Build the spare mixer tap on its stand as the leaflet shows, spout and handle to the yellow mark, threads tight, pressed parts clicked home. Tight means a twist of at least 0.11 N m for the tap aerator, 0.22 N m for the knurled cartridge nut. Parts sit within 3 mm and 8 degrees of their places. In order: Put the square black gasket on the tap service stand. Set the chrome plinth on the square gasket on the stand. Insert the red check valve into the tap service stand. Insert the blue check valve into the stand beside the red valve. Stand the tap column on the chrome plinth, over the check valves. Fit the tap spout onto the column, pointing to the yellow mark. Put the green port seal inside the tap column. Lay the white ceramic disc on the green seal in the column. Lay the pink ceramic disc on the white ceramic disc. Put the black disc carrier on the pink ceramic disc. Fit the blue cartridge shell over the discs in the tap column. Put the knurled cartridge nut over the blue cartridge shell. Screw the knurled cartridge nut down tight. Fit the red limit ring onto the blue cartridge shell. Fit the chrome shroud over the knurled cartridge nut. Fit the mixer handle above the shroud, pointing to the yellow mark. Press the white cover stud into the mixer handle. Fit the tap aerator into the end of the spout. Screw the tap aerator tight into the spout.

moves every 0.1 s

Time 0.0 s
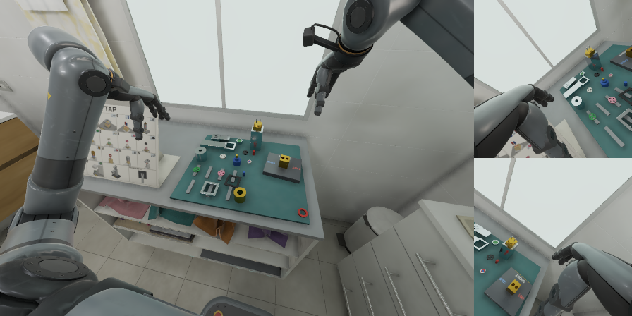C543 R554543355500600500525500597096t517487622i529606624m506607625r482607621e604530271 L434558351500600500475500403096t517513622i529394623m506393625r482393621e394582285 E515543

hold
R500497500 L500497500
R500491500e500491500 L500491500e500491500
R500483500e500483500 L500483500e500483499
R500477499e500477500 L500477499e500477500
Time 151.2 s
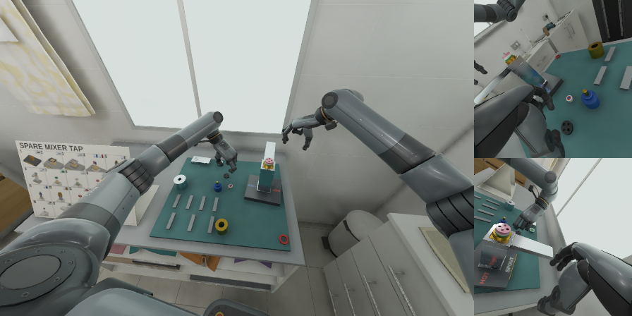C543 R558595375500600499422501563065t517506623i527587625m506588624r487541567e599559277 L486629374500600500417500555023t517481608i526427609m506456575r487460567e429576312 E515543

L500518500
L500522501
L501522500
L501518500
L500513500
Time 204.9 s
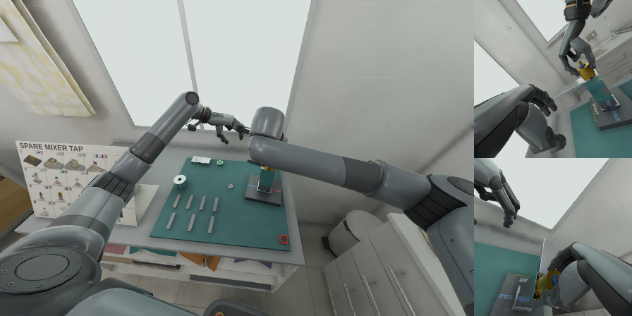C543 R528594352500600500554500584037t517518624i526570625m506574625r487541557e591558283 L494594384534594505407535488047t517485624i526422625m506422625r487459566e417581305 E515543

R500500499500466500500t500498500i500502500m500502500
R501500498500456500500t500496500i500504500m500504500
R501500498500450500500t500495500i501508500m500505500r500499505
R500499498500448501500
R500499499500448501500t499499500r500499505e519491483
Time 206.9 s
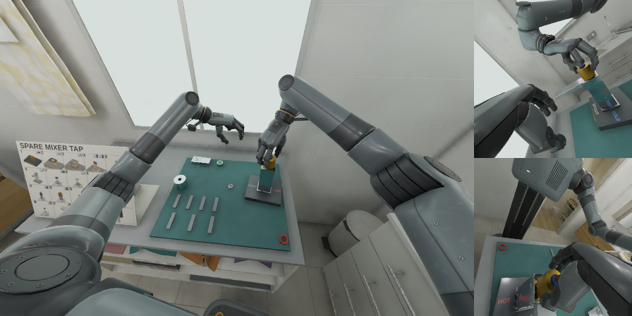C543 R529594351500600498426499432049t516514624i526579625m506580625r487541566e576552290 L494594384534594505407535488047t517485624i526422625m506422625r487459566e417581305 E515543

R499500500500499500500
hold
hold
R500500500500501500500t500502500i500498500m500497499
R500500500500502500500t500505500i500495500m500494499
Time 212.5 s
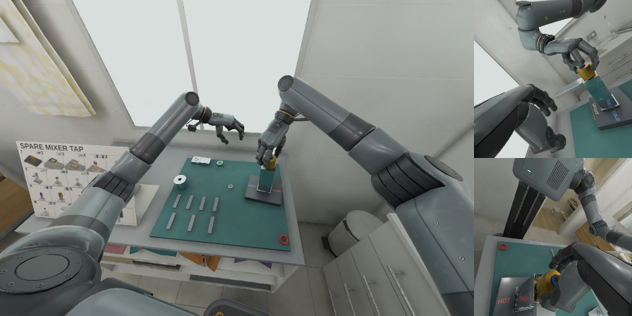C543 R529594351501600499427499432049t517514623i527579625m506580625r487540566e576552290 L494595384534594505407535488047t517485624i526422625m506422625r487459566e417581305 E515543

hold
R499500500500501500500t500502500i500498500m500498500e501495501
R500500500500502500500t500505500i500495500m500495500e502497500
Rm500495500
R500500499500501500500t500504500i500495500m500495500
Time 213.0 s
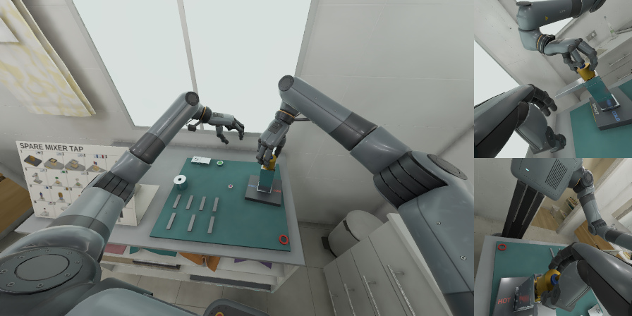C543 R529595351501600499425500433041t517517624i526575625m506575625r487540566e577551290 L494595384534594505407535488047t517485624i526422625m506422625r487459566e417581305 E515543

R499500500500501500500t501500500i500495500m500495500
R499500500500504500500t500499500i500495500m500498500
R499500500500519500500i500495500m500500499
R500500500500535500500t500501500i500499500m500499500
R501500499500545500500t501513498i500496499m500494498r500500499e545506477
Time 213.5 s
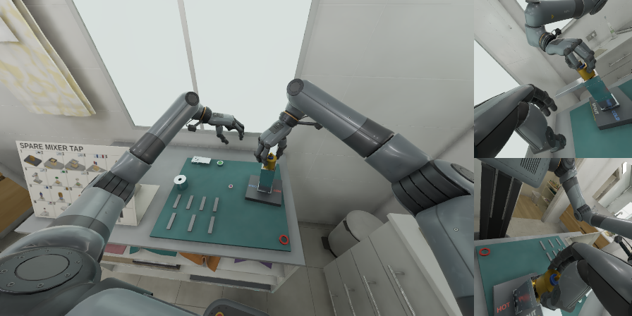C543 R529595351501600498407501464040t516515624i526571625m506573625r487540566e585553286 L494595384535594505407535488047t517485624i526422625m506422625r487459566e417581305 E515543

R500500499501550501500t503525495i499491498m500488497r500500497
R499500500501551501500t503530492i499485496m500485495
R498500500501551501500r500500497
R499500501501550501500t502529492i499484495m500483494r500500497e527488477
R499500501500548501500m500484495
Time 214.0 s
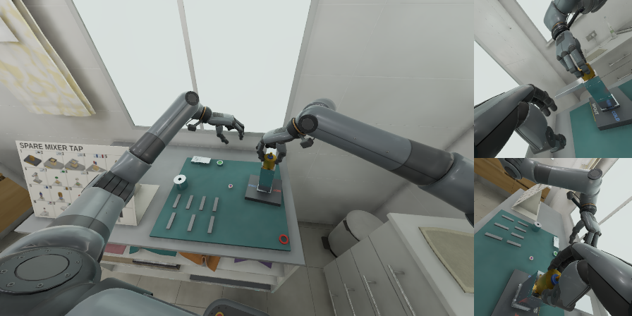C543 R528594351501600499416501554033t516520623i526569624m506571624r487540562e605551272 L494594384534594505407535488047t517485624i526422625m506422625r487459566e417581306 E515543

R499500501500548500500i499485496r500500497e508505491
R499500501501550500500r500500497
R499500501501551500500
R500501502501551500500
R500501502501552500500t504529492r500501498
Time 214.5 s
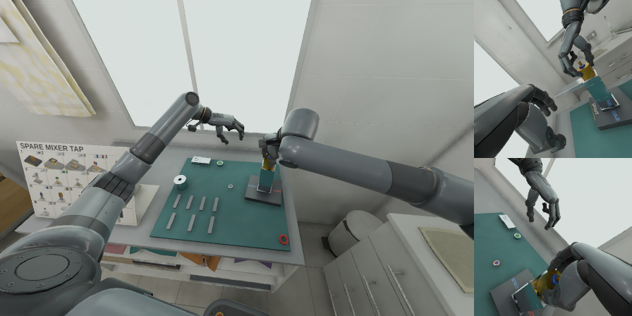C543 R528595352500600499494501600033t515520623i525568624m506571625r487540558e605554273 L494595384534594505407535488047t517485624i526422625m506422625r487459566e417581305 E515543

R500500501500551500500
R500500501500548500500e470497524
R500500501500544499500t505529492r500501499
R500500500500529499500
R500500499500511499500
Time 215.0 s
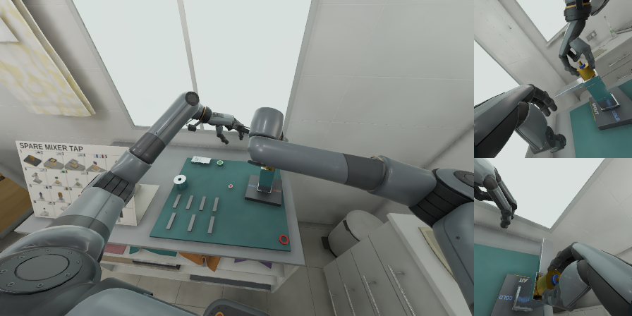C543 R528594352500600500561500580033t516520623i525568624m506571625r487542556e591555283 L494595384534594505407535488047t517485624i526422625m506422625r487459566e417581305 E515543

hold
Rt504528492i499487496r500501500
Rt504522495i499489497m500487496
hold
Rt503517497i499491498m500490497
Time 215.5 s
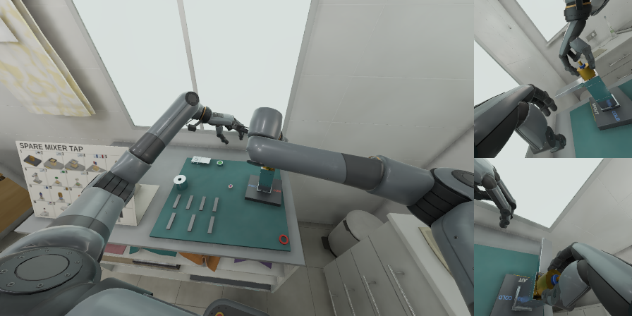C543 R528594352500600500561500580034t517520623i526569624m506571625r486543556e590555283 L494595384534594505407535488047t517485624i526422625m506422625r487459566e417581305 E515543

R500500500500499500500t501507499i500496499m500495499
R500500500500498500500t499500500i500501500m500501500
R499500499500497500500t499499500
R499500499500496500500t499499500i500502500m500502500
R499501499500485500500t500498500i500502500m500502500
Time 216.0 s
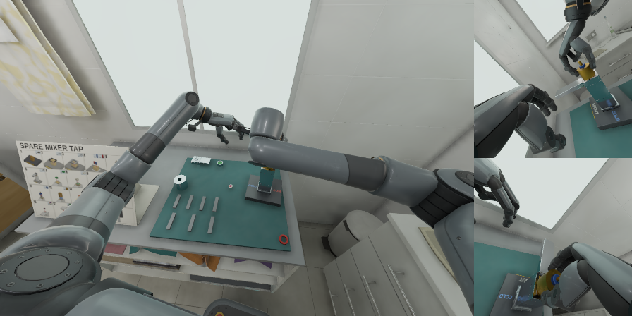C543 R528594352500600500555500584038t516518624i526571625m506574625r486543556e591555283 L494595384534594505407535488047t517485624i526422625m506422625r487459566e417581305 E515543

R500500499500469500500t500496500i500504500m500504500e522495486
R501500499500458500500t500494500i501508500m500507499r500498504
R501500498499452501500t500496500r500499505
R501500498499449501500t501499500m500503500r500499505e527494477
R501499499500448501500r500499506
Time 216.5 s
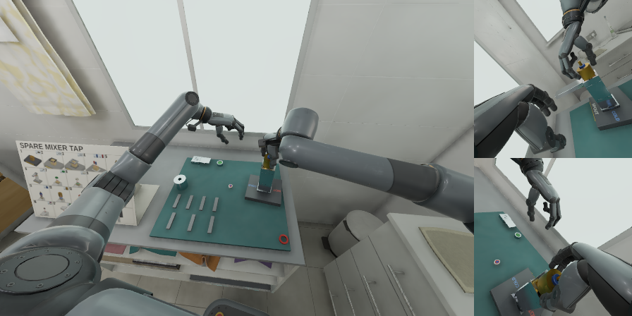C543 R528594352501600499475502597051t517513624i527579625m506581625r487542561e604552273 L494594384534594505407535488047t517485624i526422625m506422625r487459566e417580306 E515543

R500499499500449501500m500499500
R501499499500451501500r500499504
R501499499500451501500
R501499499500451501500
R501499500499451501500r500500501
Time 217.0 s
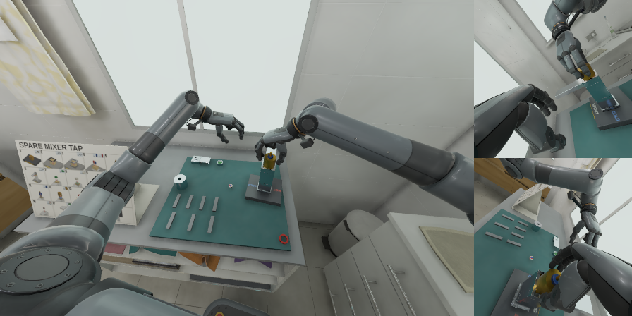C543 R528594351501600500407501538050t517514624i527580625m506580624r487540566e605551272 L494594384534594505407535488047t517485624i526422625m506422625r487459566e417581306 E515543

R501499500499449501500
R500499499499448501500
R500499499499448500500e457498528
R500499499499451500500
R500499499499455500500
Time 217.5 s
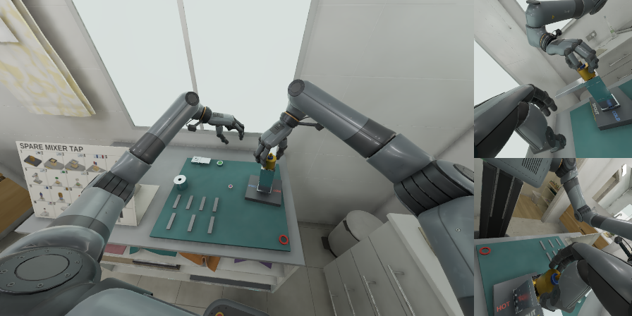C543 R529595351500600499414499449050t517514624i527580625m506580624r487540567e586553286 L494595384534594505407535488047t517485624i526422625m506422625r487459566e417581305 E515543

R500499499499468500500
R500499499499485499500
hold
hold
hold
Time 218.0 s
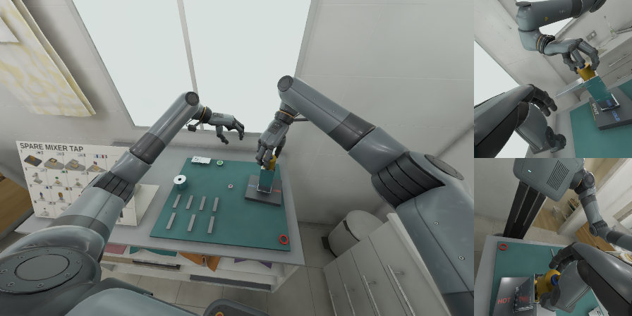C543 R529595351500600498427499432050t517514624i527580625m506580624r487540567e576551290 L494595384534594505407535488047t517485624i526422625m506422625r487459566e417581305 E515543

hold
Rt500501500i500499500
R500500500500501500500t500505500i500495500m500495500
R500500500500502500500
R500500500500502500500t500505500i500495500m500495500
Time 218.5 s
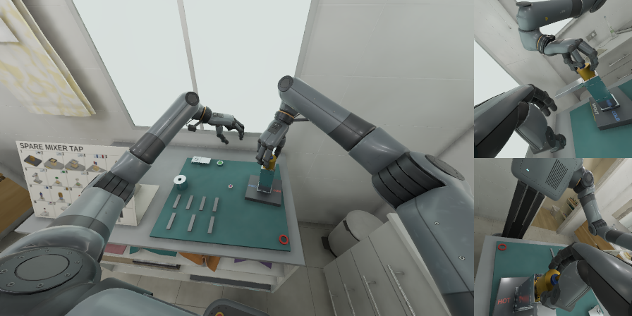C543 R529595351501600498426499433042t517517624i526575625m506576624r487540567e577551290 L494595384534594505407535488047t517485624i526422625m506422625r487459566e417581305 E515543

Rt500504500i500495500m500495500
R500499500500501500500t500499500i500495500m500495500
R500499499500502500500i500495500m500495500
R500500499t500505499i500498499m500499499
R500500500500504500500t501516497i500495498m500495498r500500498
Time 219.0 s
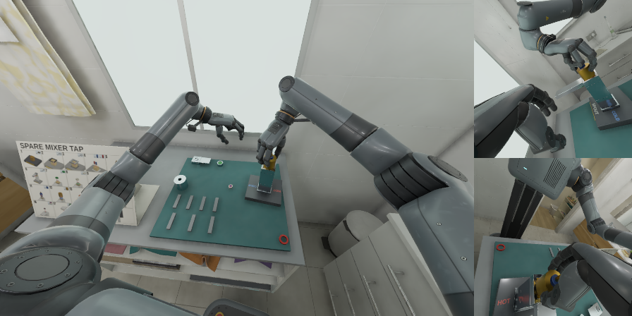C543 R529595351501600498424500435038t517517624i526571625m506572624r487540567e578552289 L494595384534594505407535488047t517485624i526422625m506422625r487459566e417581305 E515543

R500500500500519500500t502525495i499491498m500491497r500500497e522500491
R499500500501536500500t503526494i499489498m500489497
R499499499501548500500t502525494i499488498m500488497r500500497
R499500499500553501500m500487496r500500497
R499500500500553501500i499488497e541497470
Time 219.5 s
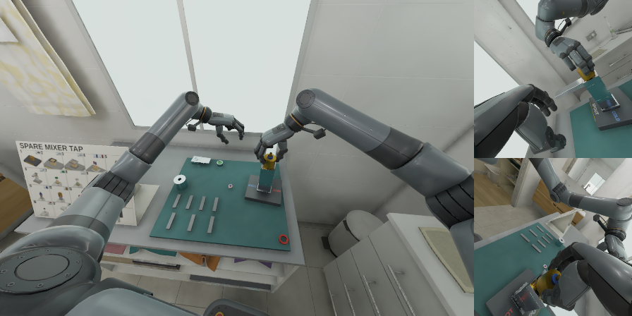C543 R528595351501600498400501506035t517520623i526571625m506572624r487540562e596553280 L494594384534594505407535488047t517485624i526422625m506422625r487459566e417581306 E515543

R498500501500551500500r500500497
R498500501501545500500
R499500500501537501500
R499500501501531501500r500501497
R499500501500527500500
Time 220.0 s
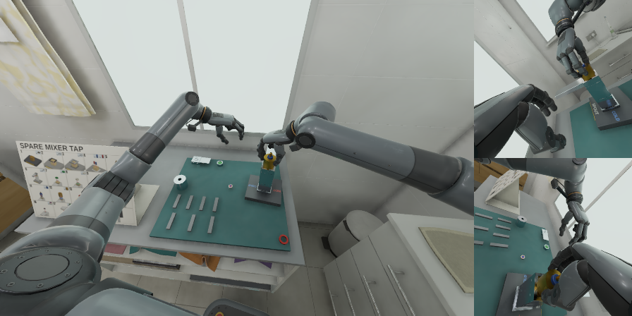C543 R528595351500600499430501571035t516520623i526570624m506572624r487541558e607550270 L494594384534594505407535488047t517485624i526422625m506422625r487459566e417581305 E515543

R500500501500526500500
R500500501500526500500
R500500501500526500500r500501499
R500500501500525500500e495498506
R500500501500525500500
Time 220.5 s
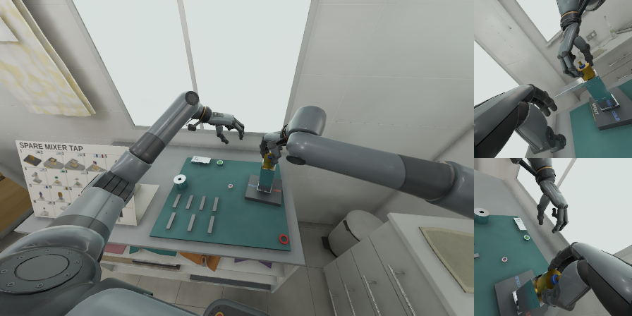C543 R528594352500600499471501596035t517520623i526570624m506572624r486542557e607549271 L494594384534594505407535488047t517485624i526422625m506422625r487459566e417580306 E515543

R499500501500526500500
R499500501500526500500
R500500500501525500500
R500500500500525499500
R500500501500525499500
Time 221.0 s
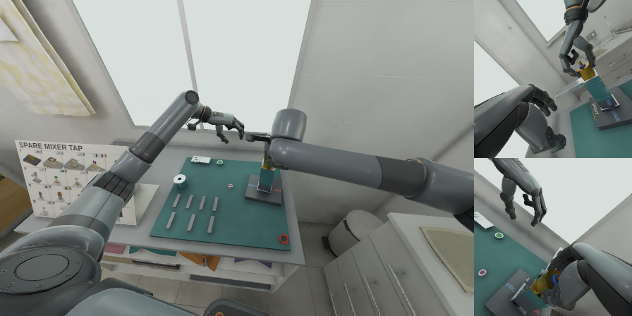C543 R528594352500600500518500598035t516520623i526570624m506572624r486542556e601550276 L494594384534594505407535488047t517485624i526422625m506422625r487459566e417581306 E515543

R500500501500525500500
R500500500500526500500
R500500500500526500500e481499513
R500500500500524499500
R500500500500514499500
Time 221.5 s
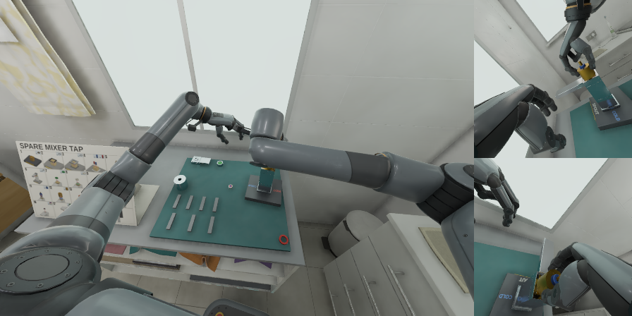C543 R528595352501600500560500580034t516520623i526570624m506572624r486542556e592551283 L494595384534594505407535488047t517485624i526422625m506422625r487459566e417581305 E515543

R499500500500505500500
hold
hold
Rt504525494
hold
Rt503519496i499492498m500490497
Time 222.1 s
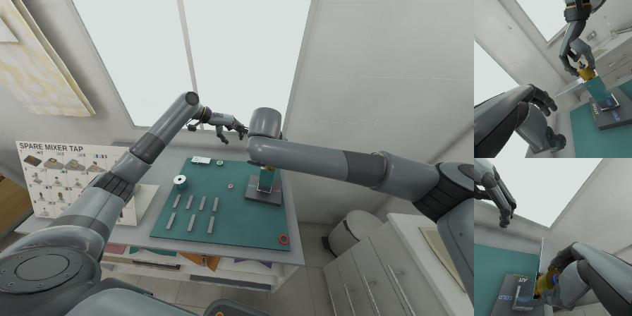C543 R528595352500600500561500579034t517520623i526570624m506572624r486542556e590552284 L494595384534594505407535488047t517485624i526422625m506422625r487459566e417581305 E515543

R500500500500498500500t501506499i500497499m500497499
R500500500500497500500t499499500i500501500m500501500
R500500500500497500500t499499500i500501500m500501500
R500500499500495500500t499498500i500502500m500502500
R500500499500483500500t500498500i500502500m500502500
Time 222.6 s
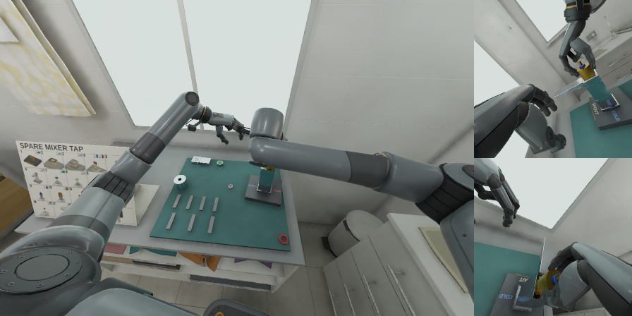C543 R528595352500600500556500583038t516518624i526572624m506574625r486542556e592552283 L494595384534594505407535488047t517485624i526422625m506422625r487459566e417581305 E515543

R500500499500469500500t500494500i501506500m500506500r500499502
R500500499500459500500t500496500i501506500r500499505e528497479
R500500498500454500500m500503500r500499505
R500500498500451501500r500499506
R501500498499451501500i500501500r500499505
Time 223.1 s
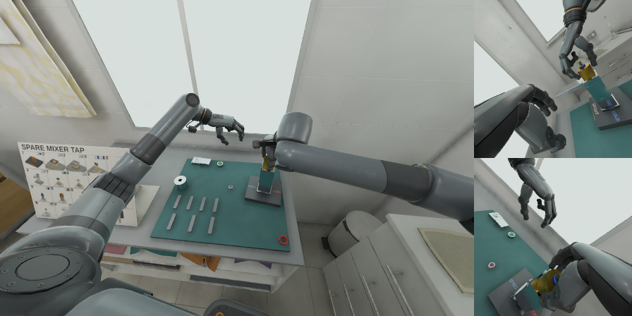C543 R528597352501600499486501599049t516514624i526579624m506580625r487541562e605552273 L494596384534594505407535488047t517485624i526422625m506422625r487459566e417581305 E515543

R501498499500451501500r500499504
R501499499500452501500r500500503
R501499500500453501500
R501499500500454501500
R501500499499453501500
